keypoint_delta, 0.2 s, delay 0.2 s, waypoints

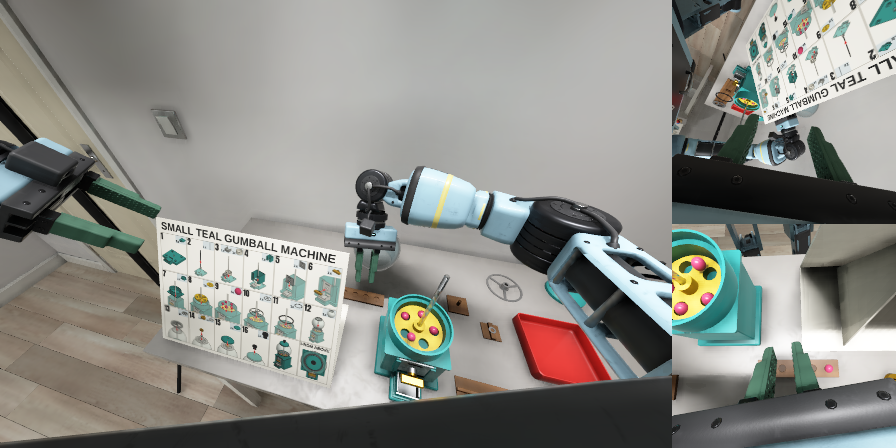R 67 442 307, -8 85 -52, -100 -7 6, 20. L -264 203 222, 65 74 17, -25 0 97, 59. Base. Camera 575, 0 67 74, 100 0 0

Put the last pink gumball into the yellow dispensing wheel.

R460538519496509517498515531 L500500500500499500500499500 B500500500
